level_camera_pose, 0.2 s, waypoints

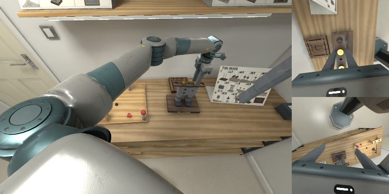R 295 222 144, -18 98 9, -92 -20 35, 128. L 340 548 575, 0 100 0, 4 0 -100, 37. Base. Head 36 51. Camera 1582, 0 78 63, 100 0 0
R574555286482598509408480535128 L585637394500600500504500400037 B500500500 E500500

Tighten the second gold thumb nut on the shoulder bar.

R574555286482598508408481535128 L585637394500600500554500416037
